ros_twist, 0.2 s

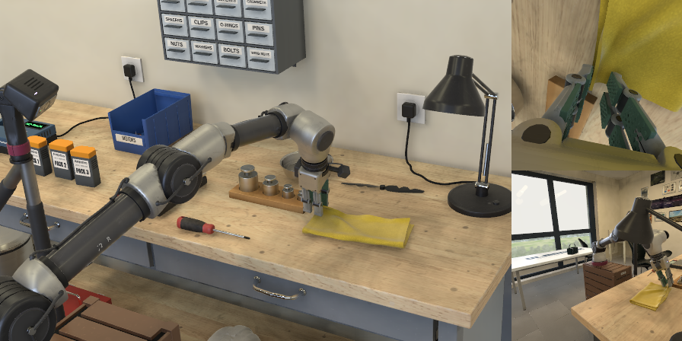R 463 737 939, -19 30 -93, 4 -95 -32, 22. Camera 1409 -929 1942, -51 75 -43, 85 53 -7

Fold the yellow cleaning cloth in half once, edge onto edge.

twist: {linear: {x: 0.010, y: -0.015, z: 0.064}, angular: {x: 0.00, y: 0.00, z: 0.00}}
gripper: {position: 0.031}
